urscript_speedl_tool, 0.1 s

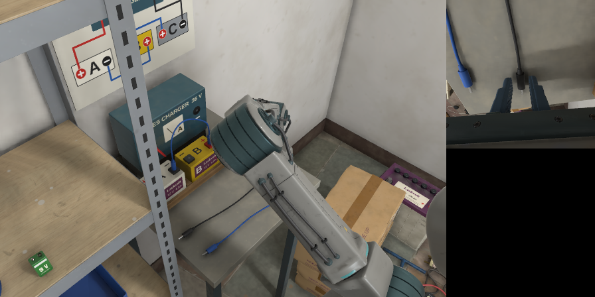R 141 881 779, 12 99 10, -66 0 75, 24. Base. Camera 907, 0 72 70, 100 1 0

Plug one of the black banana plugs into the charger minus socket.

speedl(in_tool([-0.003, -0.004, 0.032, 0.00, 0.00, 0.00]), a=5)
rq_move(200)
set_base([0.000, 0.000, 0.00])
